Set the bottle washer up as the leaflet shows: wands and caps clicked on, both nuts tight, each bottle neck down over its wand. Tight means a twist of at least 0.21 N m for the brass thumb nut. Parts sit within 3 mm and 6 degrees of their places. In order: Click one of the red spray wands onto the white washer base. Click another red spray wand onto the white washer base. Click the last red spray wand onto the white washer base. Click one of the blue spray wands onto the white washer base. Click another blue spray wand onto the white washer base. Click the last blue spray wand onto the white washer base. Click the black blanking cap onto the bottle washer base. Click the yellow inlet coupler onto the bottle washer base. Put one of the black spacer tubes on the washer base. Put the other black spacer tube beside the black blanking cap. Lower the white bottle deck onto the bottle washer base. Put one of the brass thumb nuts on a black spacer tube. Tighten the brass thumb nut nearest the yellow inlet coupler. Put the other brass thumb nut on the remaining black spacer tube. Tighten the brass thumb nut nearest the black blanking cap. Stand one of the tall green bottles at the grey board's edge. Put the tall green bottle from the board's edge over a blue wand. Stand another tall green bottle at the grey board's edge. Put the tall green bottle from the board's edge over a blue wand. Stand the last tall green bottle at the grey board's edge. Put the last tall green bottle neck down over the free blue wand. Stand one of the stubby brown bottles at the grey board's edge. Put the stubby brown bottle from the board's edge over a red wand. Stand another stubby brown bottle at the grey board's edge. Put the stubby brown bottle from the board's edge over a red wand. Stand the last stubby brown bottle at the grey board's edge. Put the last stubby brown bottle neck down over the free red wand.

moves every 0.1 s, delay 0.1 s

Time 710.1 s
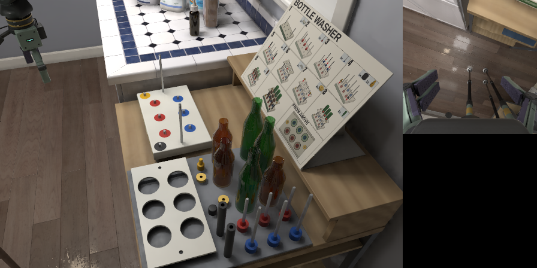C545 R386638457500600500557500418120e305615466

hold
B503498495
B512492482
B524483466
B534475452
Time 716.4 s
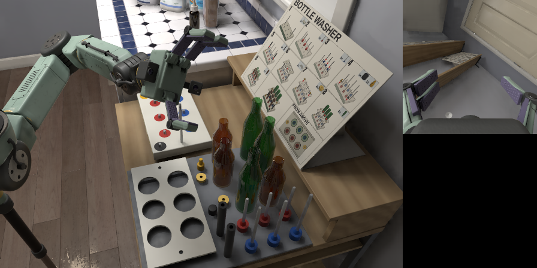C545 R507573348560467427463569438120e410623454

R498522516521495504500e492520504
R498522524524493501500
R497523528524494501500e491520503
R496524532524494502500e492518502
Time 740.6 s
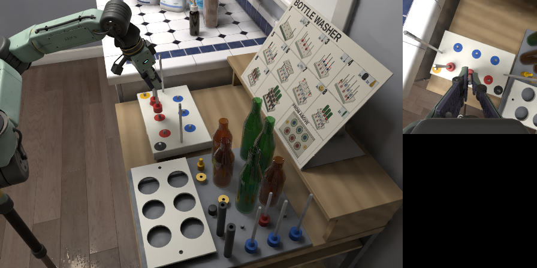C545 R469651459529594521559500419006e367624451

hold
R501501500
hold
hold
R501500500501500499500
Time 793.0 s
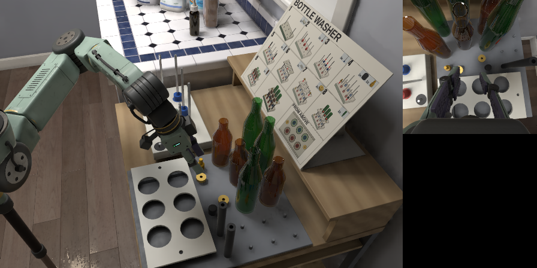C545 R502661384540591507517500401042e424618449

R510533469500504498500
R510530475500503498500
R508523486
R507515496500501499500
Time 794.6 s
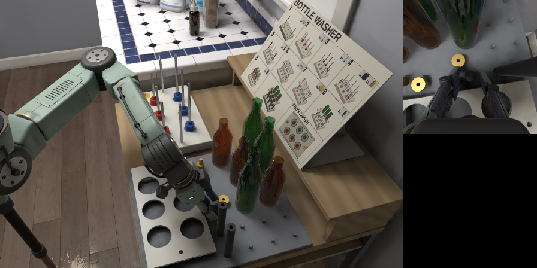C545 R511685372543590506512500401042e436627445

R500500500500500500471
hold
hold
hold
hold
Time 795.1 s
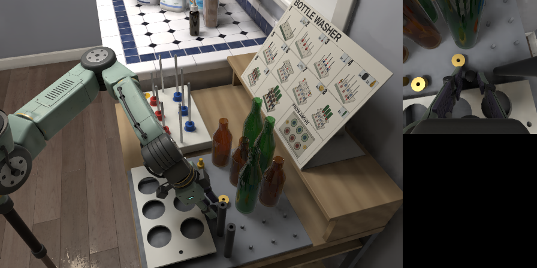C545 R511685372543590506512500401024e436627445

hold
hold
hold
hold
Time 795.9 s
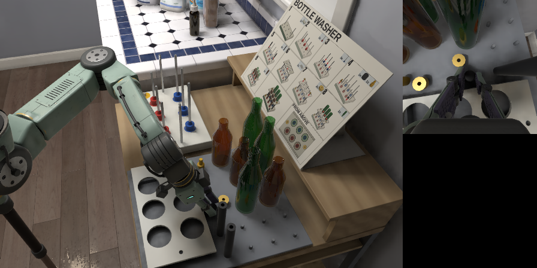C545 R510679374543590506514500401022e435625446

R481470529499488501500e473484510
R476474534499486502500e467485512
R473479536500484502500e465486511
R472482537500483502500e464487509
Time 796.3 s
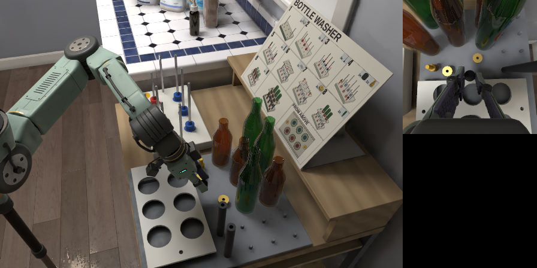C545 R502669385540591512531500405022e421619450

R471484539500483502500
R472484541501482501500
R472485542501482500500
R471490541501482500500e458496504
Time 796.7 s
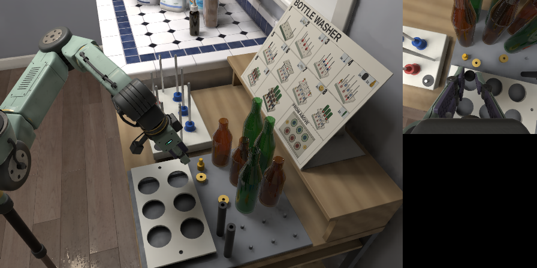C545 R489661402534591522554500416022e403616454

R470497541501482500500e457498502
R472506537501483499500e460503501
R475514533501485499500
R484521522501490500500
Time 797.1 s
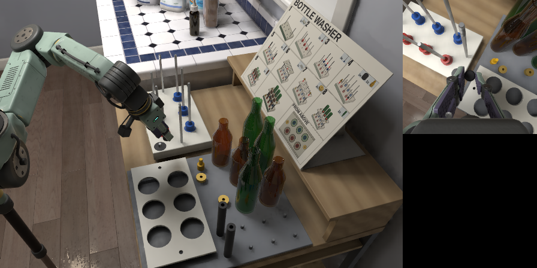C545 R476662419529591531574500433022e385618454

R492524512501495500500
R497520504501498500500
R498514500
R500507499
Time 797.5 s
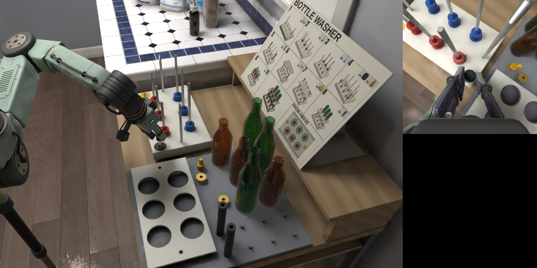C545 R473671424526590534579501438022e382622454

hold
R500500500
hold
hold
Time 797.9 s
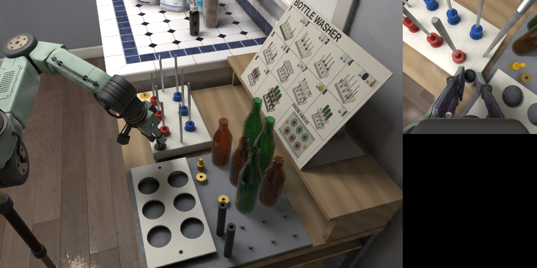C545 R473672424526590534579501438022e382623455

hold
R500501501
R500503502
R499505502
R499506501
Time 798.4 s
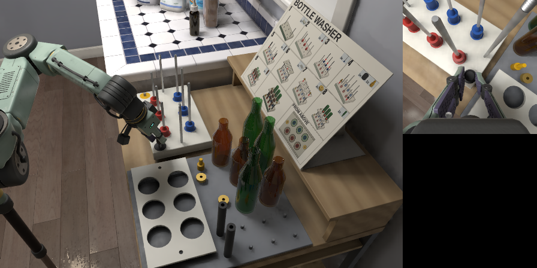C545 R473673425526590534579500438022e382623455

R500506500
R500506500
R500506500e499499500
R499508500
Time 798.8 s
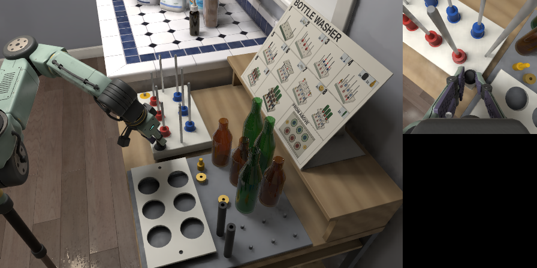C545 R473675425527590535579500438022e382624455

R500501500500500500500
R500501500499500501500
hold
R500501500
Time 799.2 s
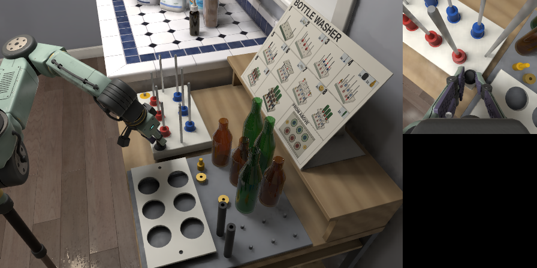C545 R473675425527590534579500438022e381624455

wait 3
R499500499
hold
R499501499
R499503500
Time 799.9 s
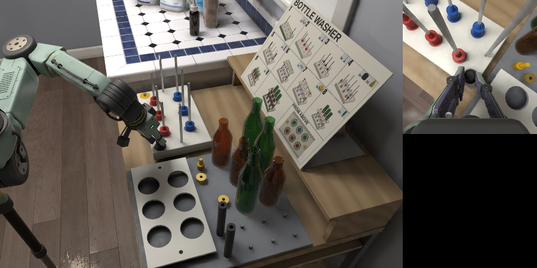C545 R472675424527590534579500438022e381624455

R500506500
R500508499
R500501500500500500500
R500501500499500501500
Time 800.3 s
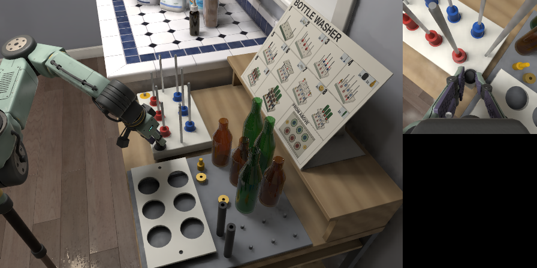C545 R472675424528590535578500438022e381624455

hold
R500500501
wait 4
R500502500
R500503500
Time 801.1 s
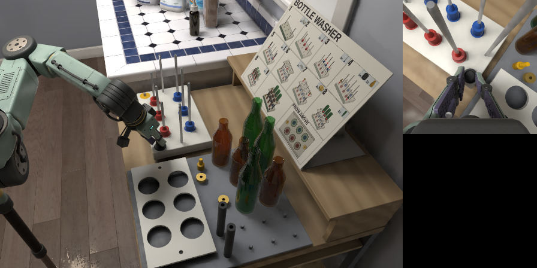C545 R472675424527590534579500438022e381624455

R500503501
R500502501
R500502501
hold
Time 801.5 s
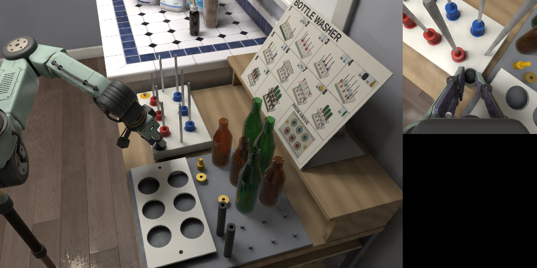C545 R472676424527590534579500438022e381625455

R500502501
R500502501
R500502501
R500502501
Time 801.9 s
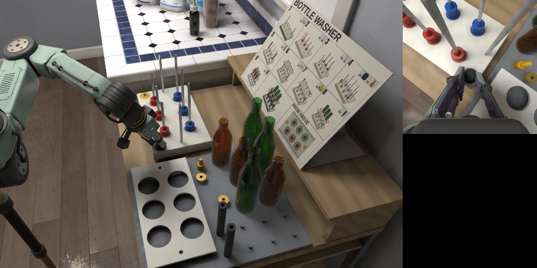C545 R472676424527590534579500438022e381625455

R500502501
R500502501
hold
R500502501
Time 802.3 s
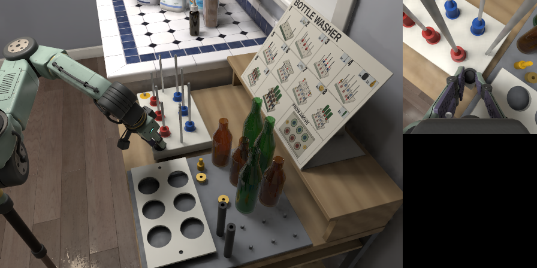C545 R472677424527590534579500438022e381625455

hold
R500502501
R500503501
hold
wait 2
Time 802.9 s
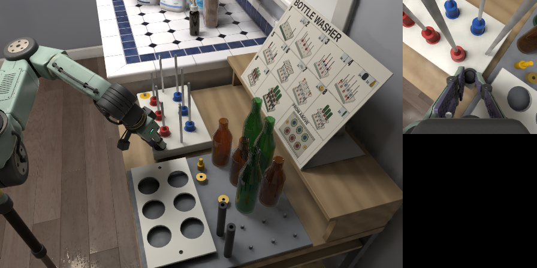C545 R472677424527590534578500438022e381626455

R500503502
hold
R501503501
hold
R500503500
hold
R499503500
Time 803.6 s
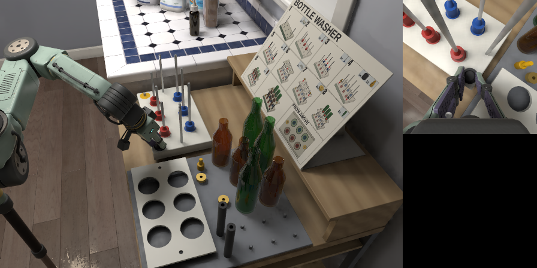C545 R472677424527590535579500438022e381626455

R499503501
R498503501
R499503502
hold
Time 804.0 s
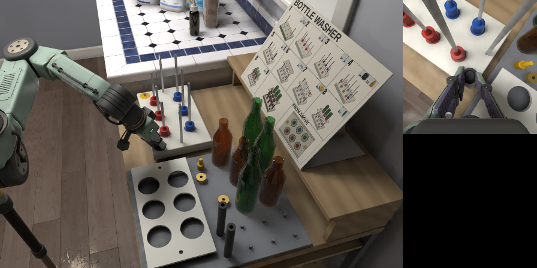C545 R472677424528590534578499438022e381626455

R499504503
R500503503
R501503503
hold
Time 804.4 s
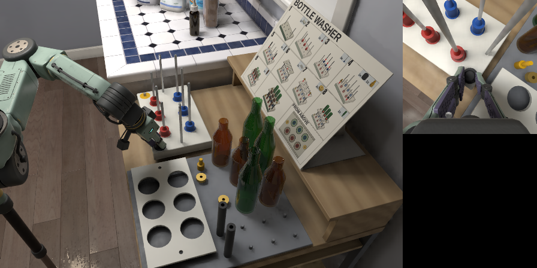C545 R472677424527590534578500438022e381626455

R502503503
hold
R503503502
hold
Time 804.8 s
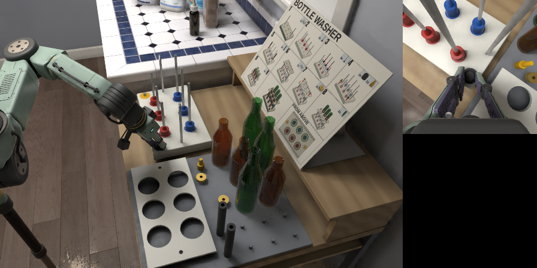C545 R472677424527590534579500438022e382626455

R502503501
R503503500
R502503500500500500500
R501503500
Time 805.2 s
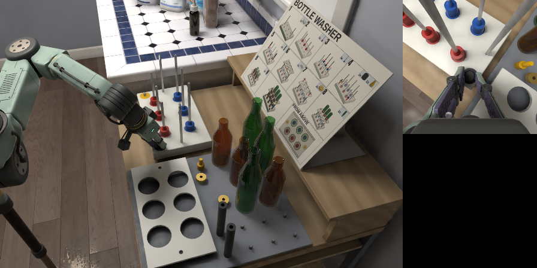C545 R473677424526590534579501438022e382625455

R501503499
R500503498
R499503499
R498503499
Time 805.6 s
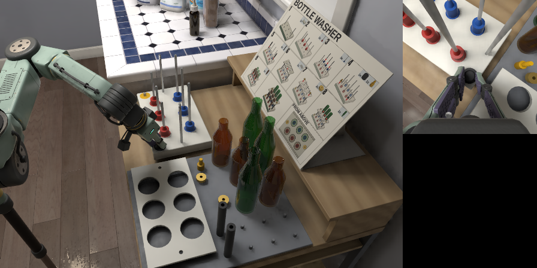C545 R472677424527590535579500438022e382626455

R498504499
R497503500
hold
R497504501
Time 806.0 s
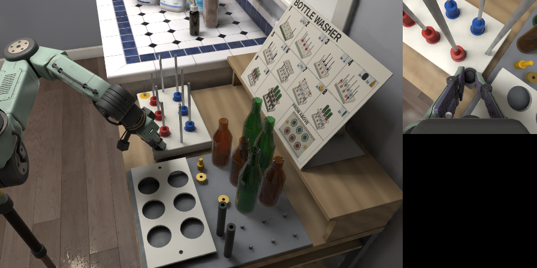C545 R472677424528590535578500438022e381626455

R496503501
R496503502
R497503503
hold
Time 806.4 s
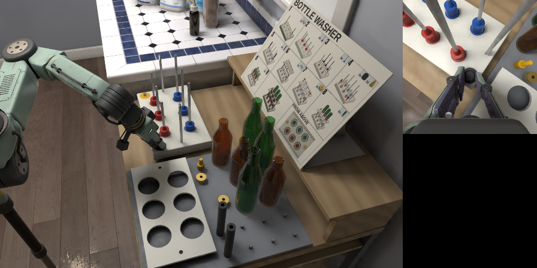C545 R472677424528590534578499438022e380627455

R499503503500500502500
R500504502
R501503501501501502500
R502503500
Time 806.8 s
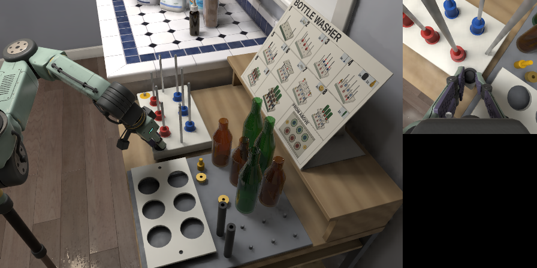C545 R472677424527590534577500437022e381626455

hold
R501503499
hold
hold
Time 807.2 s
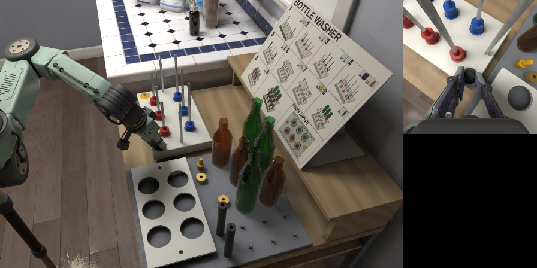C545 R472677424527590534577501437022e382626455

R502503500499501500500
R502504501
R503503501
hold
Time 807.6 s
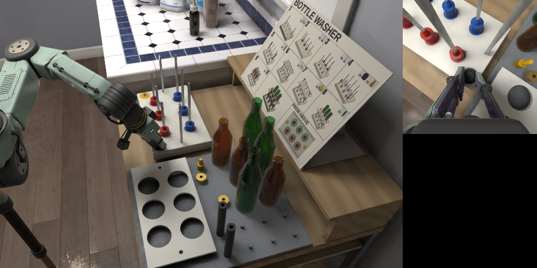C545 R473677424527590534577501436022e382626455

R505503500
R505503501
R506503501
R501501500500500500500
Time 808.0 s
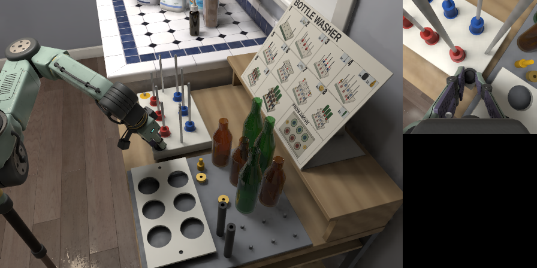C545 R473677424526591534577502437022e383626455

hold
hold
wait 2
R500500500
hold
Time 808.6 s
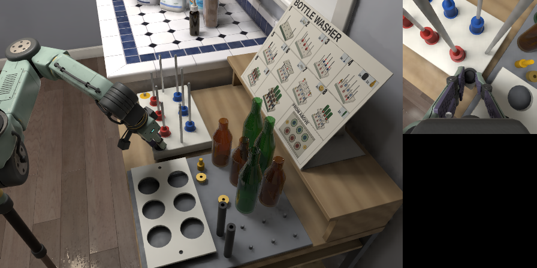C545 R473678424526590534577501436022e382626455

hold
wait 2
R500500500500500500520
hold
hold
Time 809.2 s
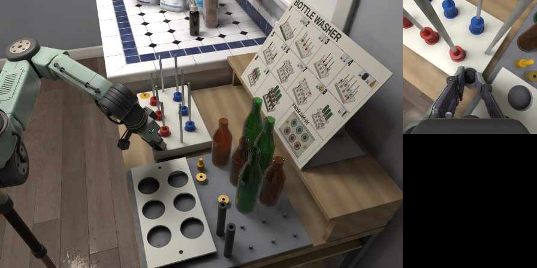C545 R473677424526590534577501437025e382626455

hold
hold
hold
hold
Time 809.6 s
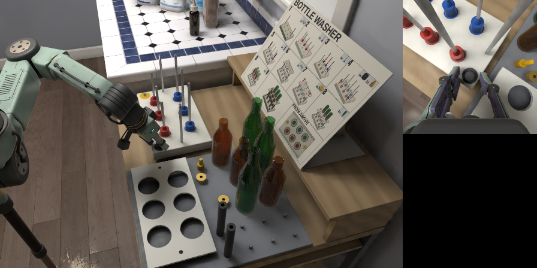C545 R473677424526590534577501436042e382626455

hold
R500497500
R501490500
R501487500
R500493500500500501500
hold
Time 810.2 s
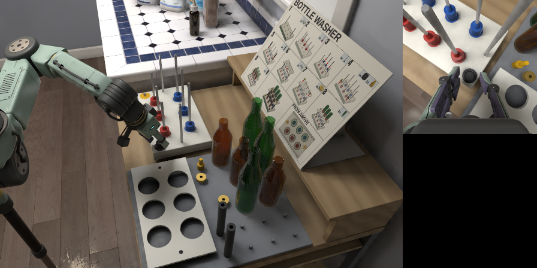C545 R473674424526590534577501436042e383624455

hold
hold
R508491494498503502488
R517482486496505504500
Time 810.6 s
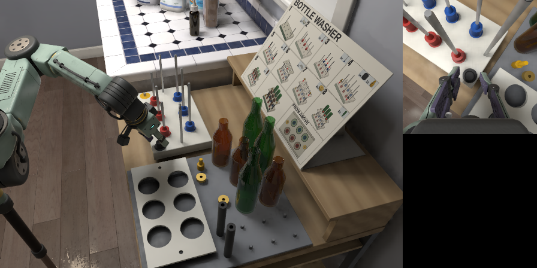C545 R474672423525591532576502435042e385624455

R526481480495507506500
R534485477495509506500e546487497
R542490475494510505500e551491494
R544496476494509505500e551497492
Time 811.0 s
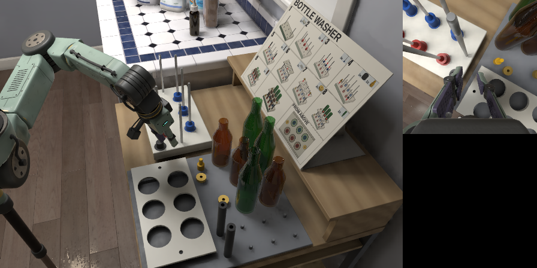C545 R486666415521595523568503427030e405619454

R540507482494508504500
R533517488496506502500
R520522496498503501500
R509521501
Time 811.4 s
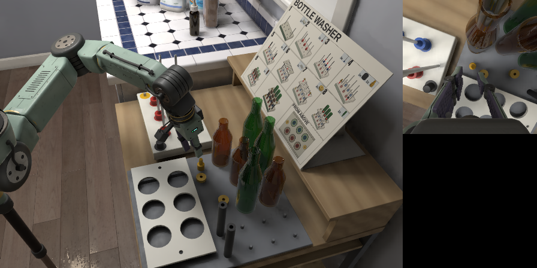C545 R503670408517598514560501420030e420622451

R502513502
R500505501
hold
hold
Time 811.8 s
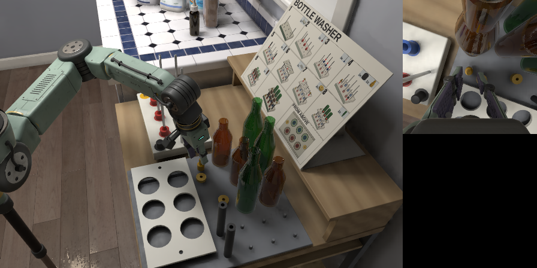C545 R504674408517598514560501420030e420625452

R499506502
R499512503e496504502
R501515503e497506502
R503514503e499505501
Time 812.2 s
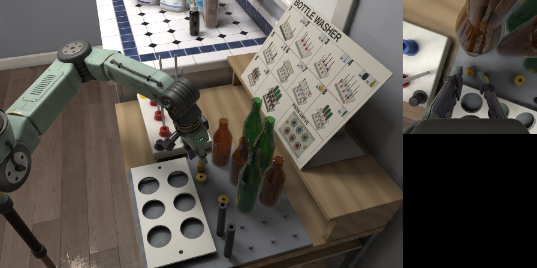C545 R504679409517598514560501420030e419626452

R502509501e501504500
hold
hold
hold
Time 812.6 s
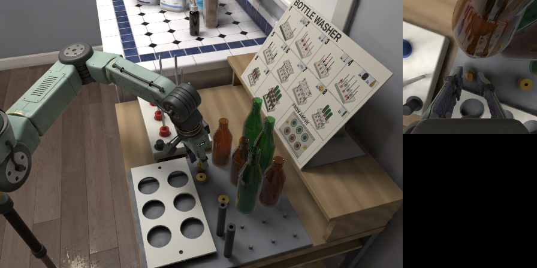C545 R504681409517598514560501420030e419628452

R500500501500500500470
hold
hold
hold
hold
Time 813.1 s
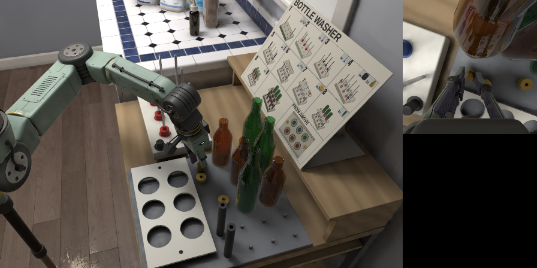C545 R504681410517598514560501420013e419628452

hold
hold
hold
hold
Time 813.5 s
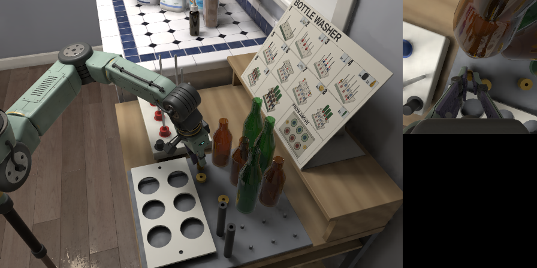C545 R504681410517598514560501420010e419628452

hold
R496488500
R490476502499501500500
R476471508
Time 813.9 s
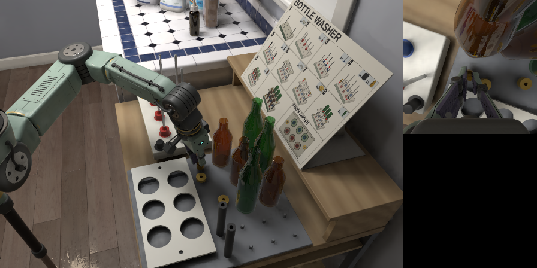C545 R503677410517598513560500420010e417626453

R463472514499501501500e462488507
R456475519499502501500e452491507
R455479521499502501500e450498505
R457482522499502501500e451501502
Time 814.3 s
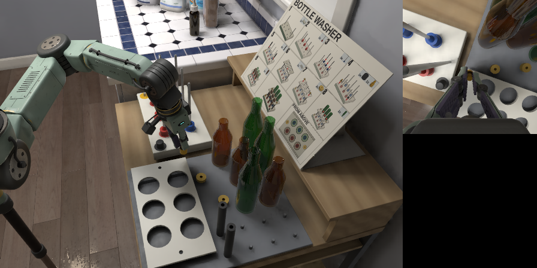C545 R484665417518598511557499418010e397623455

R459483525500502502500e452502500
R463487531500502502500e452502497
R465490538500503501500e447492491
R471493542500503501500e452494490
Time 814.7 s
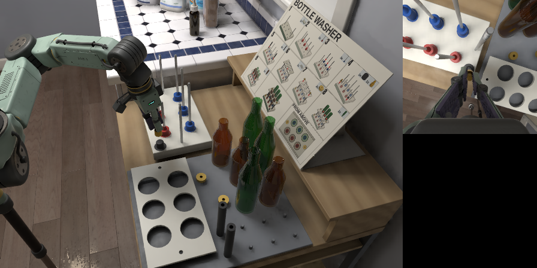C545 R469659428517598510555499416010e375622453

R475494545500502500500e463504491
R481495547500502500500e474508493
R484494549501503500500e481506494
R485493550501503500500e487507496
